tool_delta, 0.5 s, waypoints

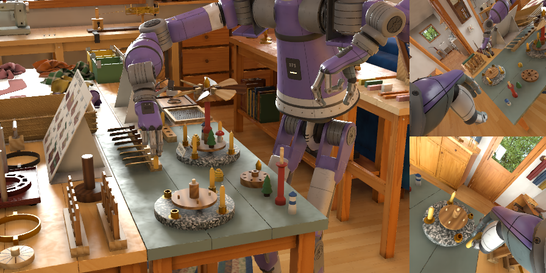R -146 551 1504, 1 100 0, 20 0 -98, 4, tips 15 37 124, 24 57 126, 6 57 125, -10 43 56. L 311 373 1360, 0 100 0, 100 0 5, 44, tips 15 -17 124, 23 -76 125, 6 -76 126, -10 -40 66. Base. Camera 701, -1 32 95, 100 2 0

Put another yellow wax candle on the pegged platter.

R522638509499499540496t500515495i498490496m500493497r500500500 L500500500502499500499t500499500i500500500r500500499 B500500500
